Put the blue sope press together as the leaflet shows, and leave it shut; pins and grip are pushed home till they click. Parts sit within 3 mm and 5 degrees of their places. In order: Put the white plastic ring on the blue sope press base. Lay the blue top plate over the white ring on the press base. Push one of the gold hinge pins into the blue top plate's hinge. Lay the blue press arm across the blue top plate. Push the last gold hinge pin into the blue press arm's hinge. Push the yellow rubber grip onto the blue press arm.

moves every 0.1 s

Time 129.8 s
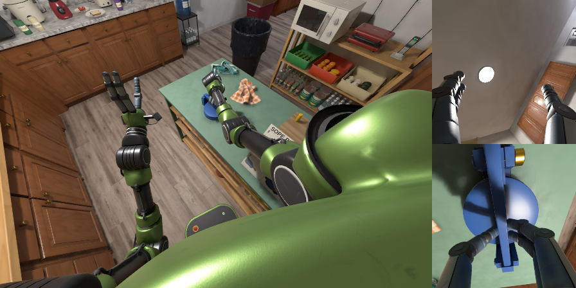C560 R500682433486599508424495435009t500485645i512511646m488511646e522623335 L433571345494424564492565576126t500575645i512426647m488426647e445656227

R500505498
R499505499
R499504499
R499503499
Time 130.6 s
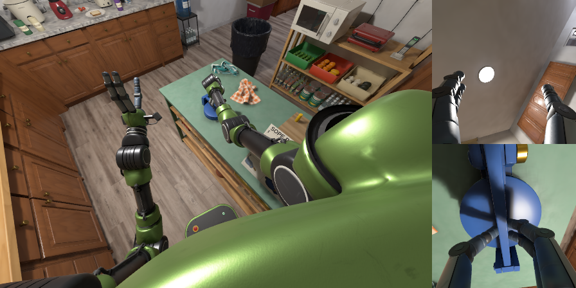C560 R500685434487599508424495435009t500485644i512511645m488511646e522622336 L433571345494424564492565576126t500575645i512426647m488426647e445656228

R500498499
hold
Rt500526487i500478489
hold
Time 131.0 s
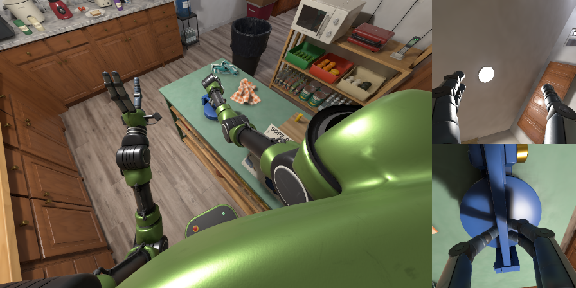C560 R500685433487599508424495435009t500485644i512511646m488512646e522622336 L433571345494424564492565576126t500575645i512426647m488426647e445656228

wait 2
R501497498t500522489i500481491m500481491
R501498498t500510497i500492497m500492497
Rt500499500i500501500m500501500
R500497498t500498500i500502500m500502500
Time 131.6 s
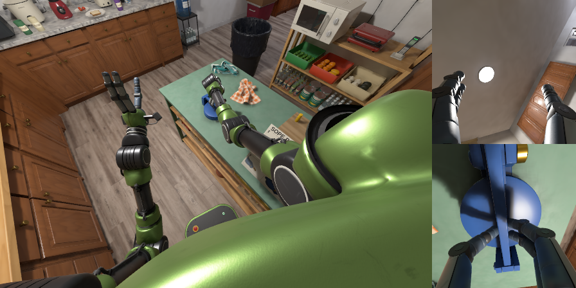C560 R500685433487599508424495435013t500483645i512513646m488513647e522622335 L433571345494424564492565576126t500575645i512426647m488426647e445656228

Rt500497500i500502500m500502500
R500495498t500497500i500503500m500503500
R500485498t500489500i500511500m500512500
R503473498500501500500t500491500i500512500
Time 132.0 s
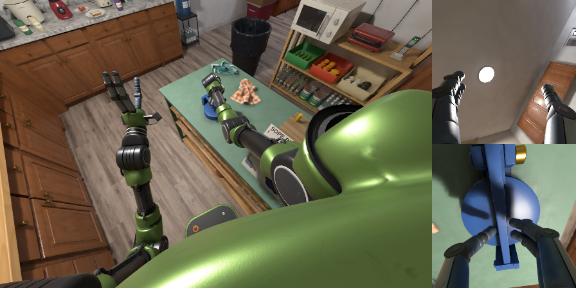C560 R500683433487599508424495435027t500476645i512520646m488520647e522622335 L433571345494424564492565576126t500575645i512426647m488426647e445656228

R513468497496505500500m500509500
R527469496491509499500
R544474494487512499500
R558479493486513498500
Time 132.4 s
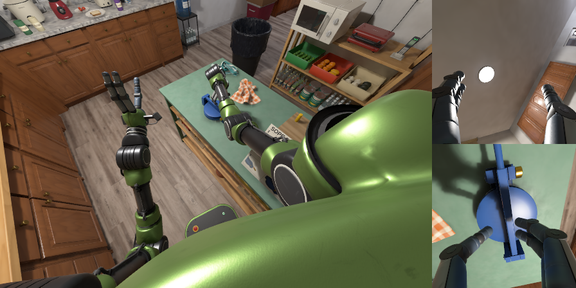C560 R508674432488599501418491443037t500472645i512526646m488526647e524620338 L433571345494424564492565576126t500575645i512426647m488426647e445656228

R568483491486513498500
R572486490486512498500
R574488488487511498500
R574489488488511499500
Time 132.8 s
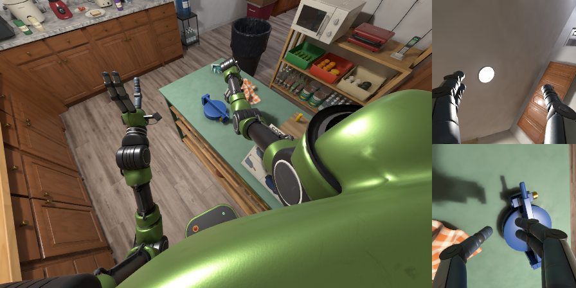C560 R530670429489599489412485456037t500472645i512527646m488527647e532617342 L433571345494424564492565576126t500575645i512426647m488426647e445656228

R574490486490510498500
R574491486490510498500
R574492485491509498500
R574492484491509498500
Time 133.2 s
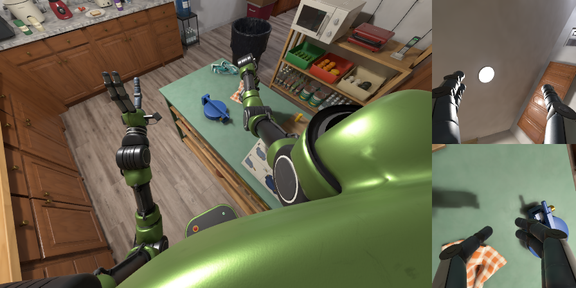C560 R553668425489597479407482467037t500472645i512527646m488527647e543616344 L433571345494424564492565576126t500575645i512426647m488426647e445656228

R574493483492508499500
R573493481493508499500
R573494480494508499500
R573493479494508498500
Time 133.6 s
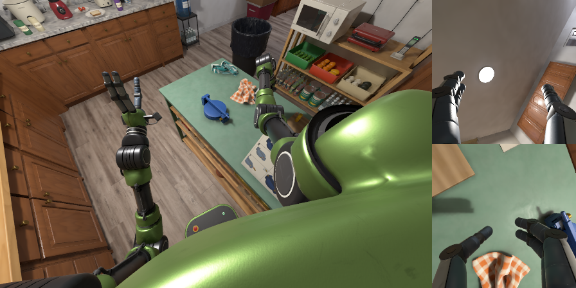C560 R572666421487596474405481476037t500472645i512527646m488527647e554614345 L433571345494424564492565576126t500575645i512426647m488426647e445656228

R572493478495508498500
R572494476496507498500
R571495474497507498500
R571495473497507498500
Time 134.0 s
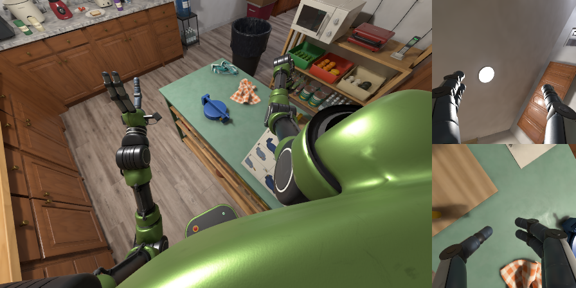C560 R598665413487594470403481485037t500472645i512527646m488527647e564613344 L433571345494424564492565576126t500575645i512426647m488426647e445656228

R571495472498507498500
R570495470499507498500
R569496469500506498500
R569496467501506498500
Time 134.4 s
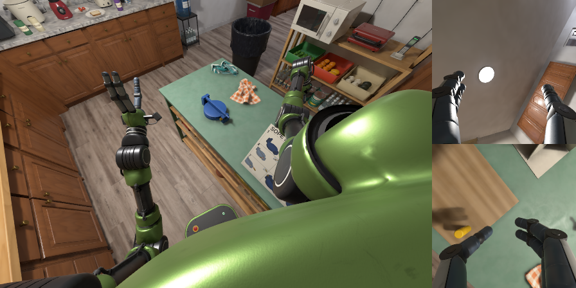C560 R619663405486594470402483493037t500472645i512527646m488527647e575612341 L433571345494424564492565576126t500575645i512426647m488426647e445656228

R568497466502506498500
R568497465502506498500
R567497463503506498500
R566497462503506497500
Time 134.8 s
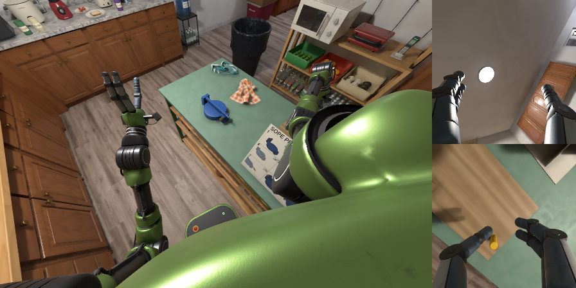C560 R640663395485595473401485499037t500472645i512527646m488527647e585612336 L433571345494424564492565576126t500575645i512426647m488426647e444656228

R565498461504506497500
R565498460505506497500
R565499459506506497500
R564499458507506496500
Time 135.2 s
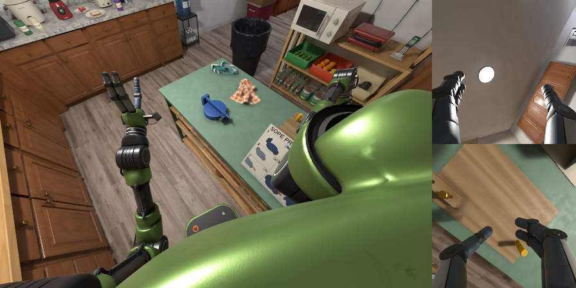C560 R658663385486596477401487504037t500472645i512527646m488527647e594612330 L433571345494424564492565576126t500575645i512426647m488426647e444656228

R563500457508506496500
R562501457509506495500
R561502457510506495500
R558504458511506495500
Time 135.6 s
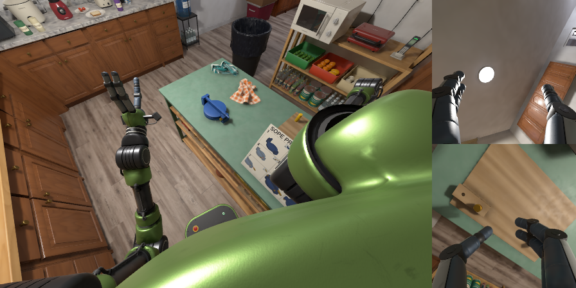C560 R680664371490599488401491510037t500472645i512527646m488527647e603612322 L433571345494424564492565576126t500575645i512426647m488426647e444656228

R550508462511506495500
R541512468512506495500
R527517479509505496500
R514520488
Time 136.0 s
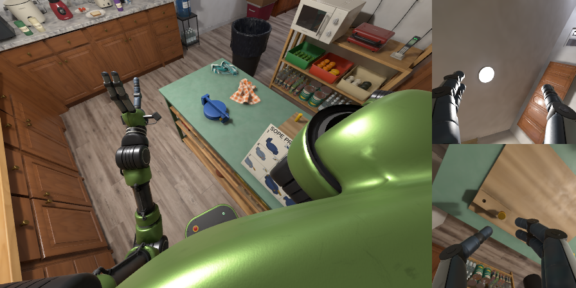C560 R692668363494600500401494515037t500472645i512527646m488527647e608613314 L433571345494424564492565576126t500575645i512426647m488426647e444656228

R505516495
hold
hold
hold
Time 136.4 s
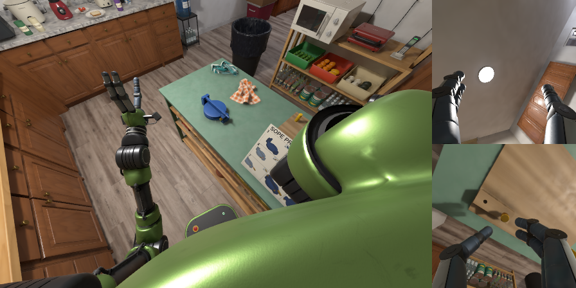C560 R693671362494600501401494516037t500472645i512527646m488527647e609614313 L433571345494424564492565576126t500575645i512426647m488426647e444656228

hold
hold
R498507499t500501500i500499500m500498500
R497515499t500505499i500496499m500496499
R496523499t500501500i500499500m500498500
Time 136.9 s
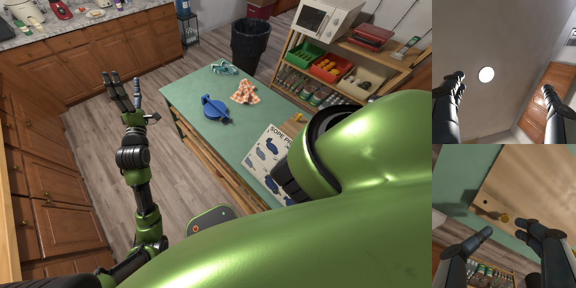C560 R693672362495600501401494516036t500473645i512526646m488526647e608614313 L433571345494424564492565576126t500575645i512426647m488426647e444656228

R497526499m500501500
R498525499t500498501
R499522499i500501501
R499518498
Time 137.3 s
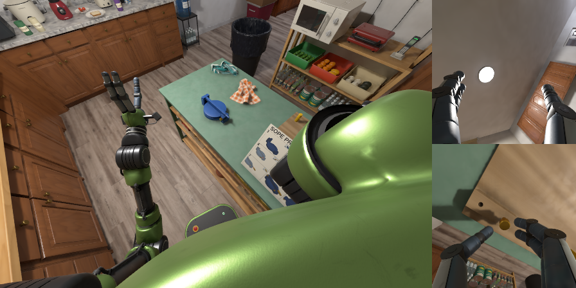C560 R692681362494600501401494516035t500473645i512525646m488526646e609613314 L433571345494424564492565576126t500575645i512426647m488426647e444656228

R499514498
hold
hold
hold
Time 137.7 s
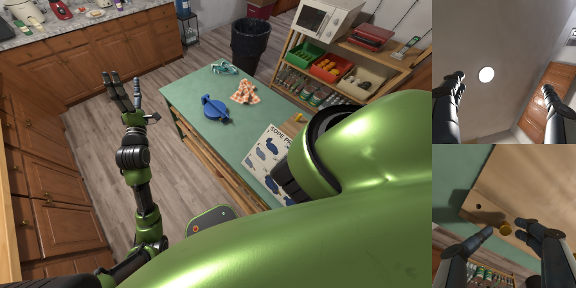C560 R692685362494600501401494516036t500473646i512526647m488526646e609612314 L433571345494424564492565576126t500575645i512426647m488426647e444656228

hold
hold
hold
R499499499
R498499499
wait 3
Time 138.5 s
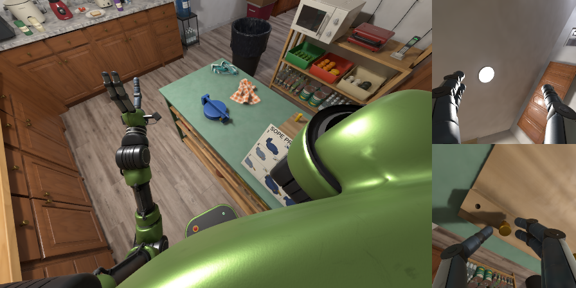C560 R692685362494600501401494516036t500473646i512526647m488526646e609613314 L433571345494424564492565576126t500575645i512426647m488426647e444656228

hold
Rt500505500i500494500m500495500
hold
Rt500505500i500494500
Rt500505500i500494500m500496500
